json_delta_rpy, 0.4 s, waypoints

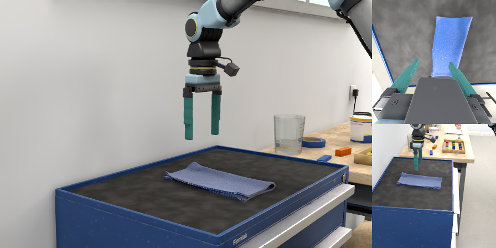R 491 -566 1101, 0 -1 -100, -79 -61 1, 80. Camera 678 539 1297, -13 -98 -16, -99 13 1

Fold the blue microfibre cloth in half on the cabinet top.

{"arm": {"position": {"x": -3.6, "y": 4.2, "z": 0.8}, "rotation": {"roll": 0.9, "pitch": -0.3, "yaw": 0.7}}}
